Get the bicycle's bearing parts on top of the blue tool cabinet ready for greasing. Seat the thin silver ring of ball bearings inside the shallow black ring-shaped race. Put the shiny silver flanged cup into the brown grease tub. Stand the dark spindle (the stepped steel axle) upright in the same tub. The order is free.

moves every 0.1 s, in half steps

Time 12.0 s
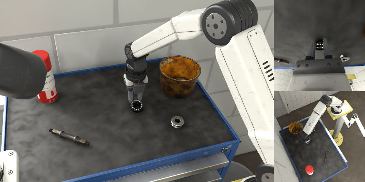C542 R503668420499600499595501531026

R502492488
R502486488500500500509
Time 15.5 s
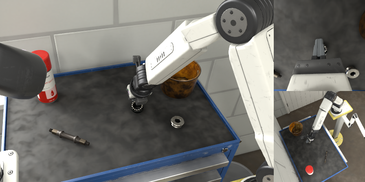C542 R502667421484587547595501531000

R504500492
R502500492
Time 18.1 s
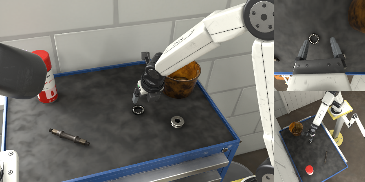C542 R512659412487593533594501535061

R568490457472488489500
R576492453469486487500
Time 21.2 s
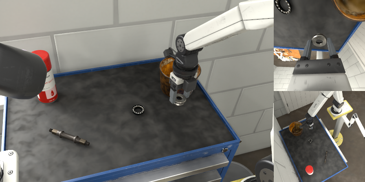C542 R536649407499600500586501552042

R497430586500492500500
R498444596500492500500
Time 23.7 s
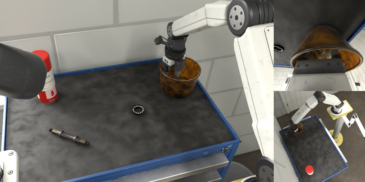C542 R535665445499600500579501561056

hold
hold
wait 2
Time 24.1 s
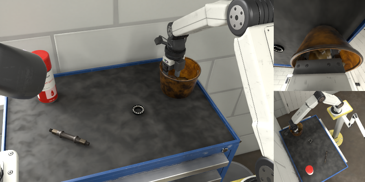C542 R535665445499600500579501561050

R500480500
R500454498498500498500
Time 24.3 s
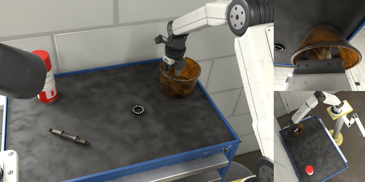C542 R535664445499600500579501561050

R498420498496496496500
R494402494492492494500
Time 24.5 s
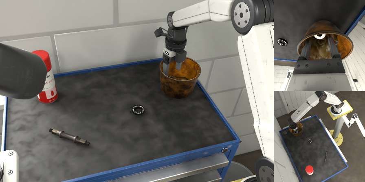C542 R534653444500600498578501563050

R483394485490488492500
R471398475490486490503
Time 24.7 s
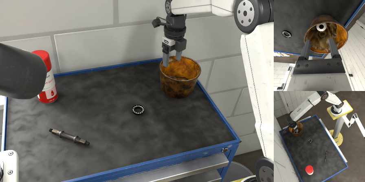C542 R533645443503600495576501565050

R452410462490486490500
R436428450490486490493
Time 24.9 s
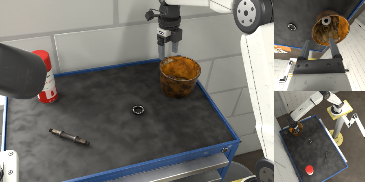C542 R529635439506599492573501569053

R424454439490486490500
R417476435490486488497
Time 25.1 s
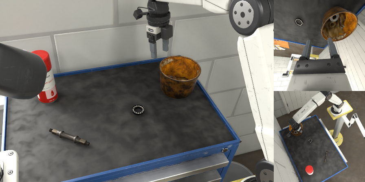C542 R519629431512599488568501573043

R413498433488488488500
R413512431488488488500
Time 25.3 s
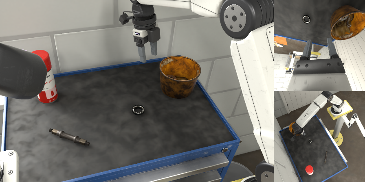C542 R510630424517597484565501576043

R413524433490486488500
R415530435492486490497
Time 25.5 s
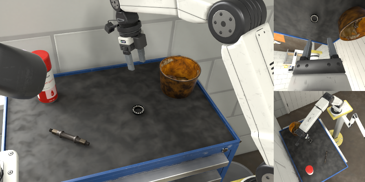C542 R503631419521596482562501578043

R415536437492486490507
R417538437492486488500
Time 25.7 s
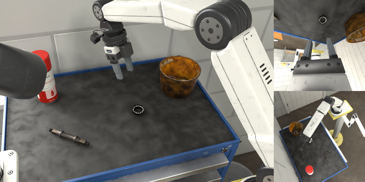C542 R492636410526594481557501582040

R419542437492486488500
R421544437492488488500
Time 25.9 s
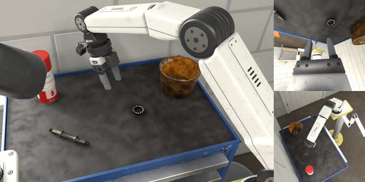C542 R486639405530593480554501584040

R421546437492488488500
R420548439491486486500
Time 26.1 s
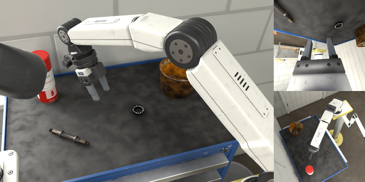C542 R478644399535591478550501587040

R420548441491486486500
R422548441494486488500
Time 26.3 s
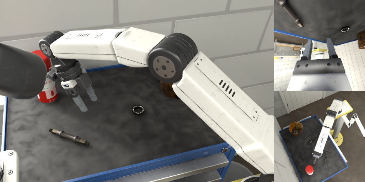C542 R470649393541588478546501589040

R428544445494488488500
R434538449496488490500
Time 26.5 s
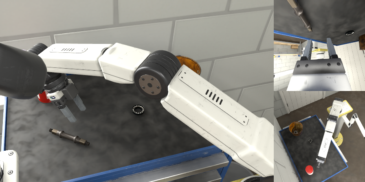C542 R460655385547585478541501591040

R446528460496492492500
R461518472498494494500
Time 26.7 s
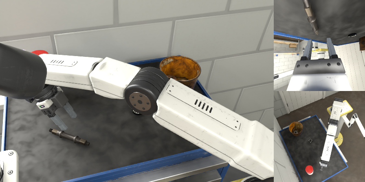C542 R456657382550584478538501592040

R479510487
hold
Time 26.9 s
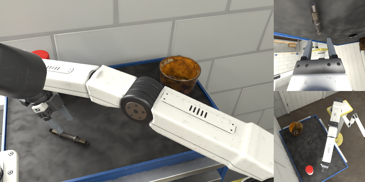C542 R454658380551583479537501593040

R500500500498500500500
hold
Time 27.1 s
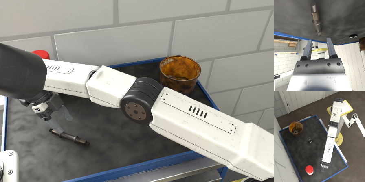C542 R454658380551583478537501593040

hold
R502520498
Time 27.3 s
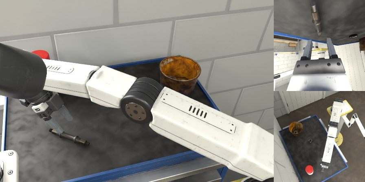C542 R454658380551583478537502593040

R504540496
R504550494500502500500
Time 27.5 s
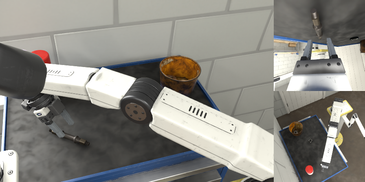C542 R454663379551583478537502593040

R504550496
R502540498
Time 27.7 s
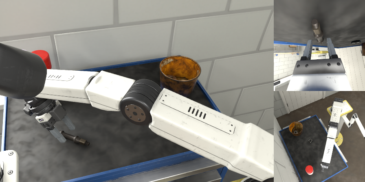C542 R455668379551583478538502593040

R500528500
R500514500
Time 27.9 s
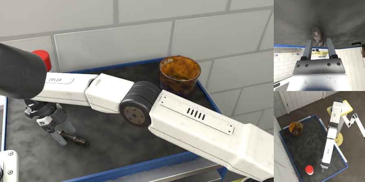C542 R455670379551583478538502593040

hold
hold
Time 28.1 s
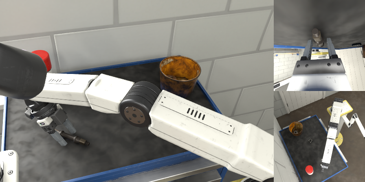C542 R455671379551583478538502593040

hold
R500500500500500500460
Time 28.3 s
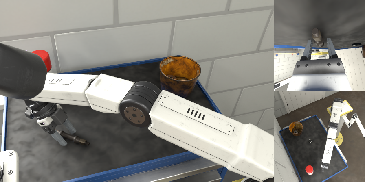C542 R455671379551583478538502593036

hold
hold
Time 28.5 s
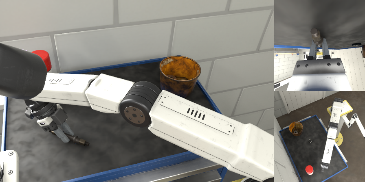C542 R455671379551583478538502593014

hold
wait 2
R504480504502500502500
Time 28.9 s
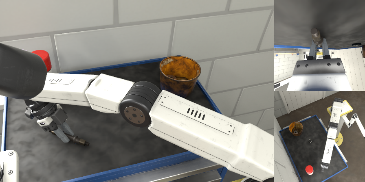C542 R455671379551583478538502593014

R508460510504500506500
R519452517504502512500
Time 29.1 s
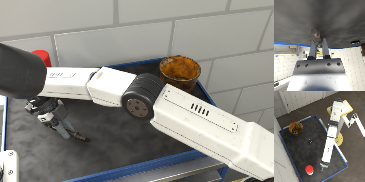C542 R455667380549584479538501593014

R529458521507502518500
R535460525509502520500
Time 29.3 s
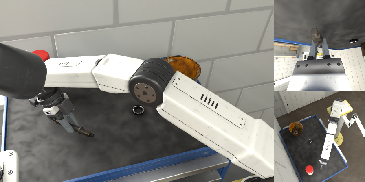C542 R459662383542589481539501592014

R543458530511504522500
R554456538511504528500
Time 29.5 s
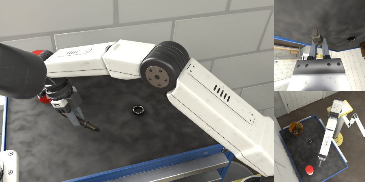C542 R464658386535592484540501592014

R564452546513504532500
R568452549515504533500
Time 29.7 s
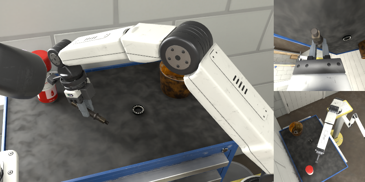C542 R469654390526596487541502591014

R572454551515504533500
R574456551515504533500
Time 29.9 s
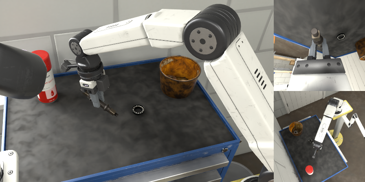C542 R478648396510599493542502591014

R576456553517504533500
R576458553517504533500
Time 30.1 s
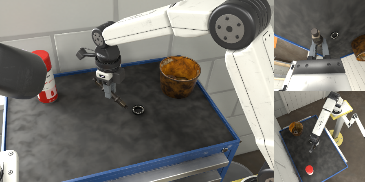C542 R486644402498600499543501590014

R576460553517504533500
R578462555517504533500
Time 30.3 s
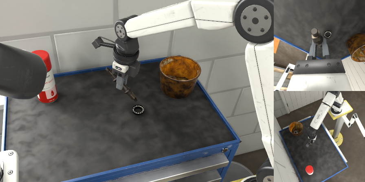C542 R494640408486599505544501590014

R578464557517504533500
R578466557517506533500
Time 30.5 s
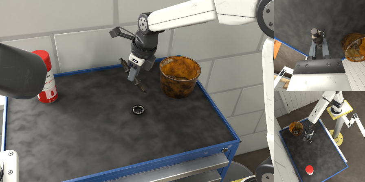C542 R502636414474596512545502589014

R578468557517506533500
R580470557519504533500
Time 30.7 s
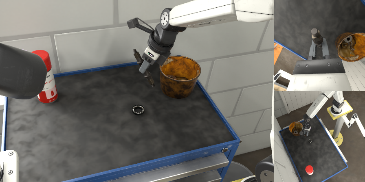C542 R510633420463591518547502588014

R582472559519504531500
R582474559519504531500
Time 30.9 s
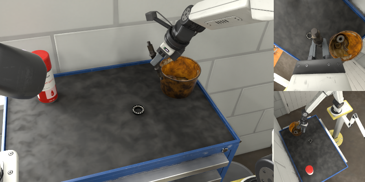C542 R518630426453585525549501587014

R582478557519504533500
R584482557521504533500
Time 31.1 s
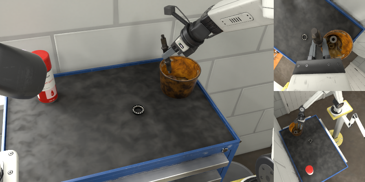C542 R525628430446579529549502587014

R582488557521504531500
R578496553519504529500
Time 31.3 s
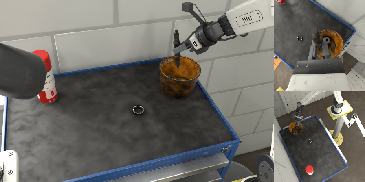C542 R536627438436567537551501586014

R568504545517502525500
R549508532513502520500
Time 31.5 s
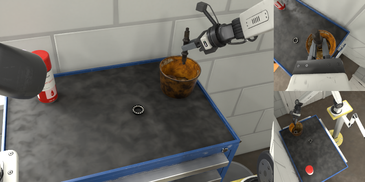C542 R541627441432561540551501586014

R529508519508502512500
hold
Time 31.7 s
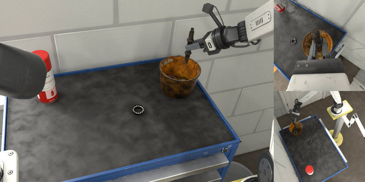C542 R545628444429556543552500585014

R502500502
hold
hold
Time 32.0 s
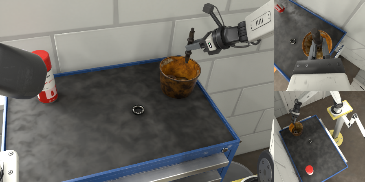C542 R545628444429556543552500585014

R498518500
R498540500
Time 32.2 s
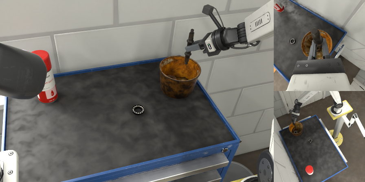C542 R545631444429556543552500585014

R498558500500500502500
R500564498
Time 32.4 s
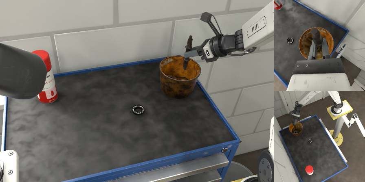C542 R544637444429555543552501585014

R500566498
R500562500
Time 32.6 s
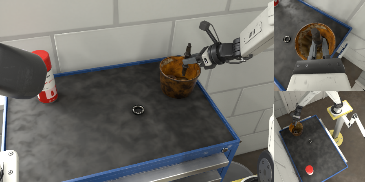C542 R544644444429555543552501585014

R500548500
R500532500
